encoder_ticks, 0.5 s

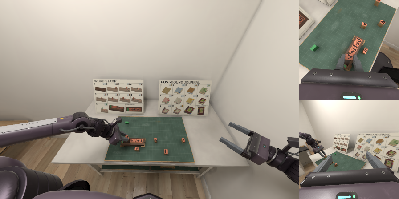R joints -32 64 22 116 -27 38 -124, 467 -234 1075, 51 86 -8, 86 -51 -5, 110. L joints 95 94 -124 127 -35 -6 -114, 389 262 892, 36 -40 -84, -74 -67 0, 25. Torso joints 756. Base. Camera 134 25 1476, 72 23 -65, 30 -95 0
1687,2772,2297,3371,1735,2475,635,110,3129,3113,635,3496,1650,1984,746,25,756,0,0,2048

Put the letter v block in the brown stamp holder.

1684,2770,2301,3373,1734,2475,634,110,3119,3022,667,3382,1574,2175,521,0,756,0,0,2048
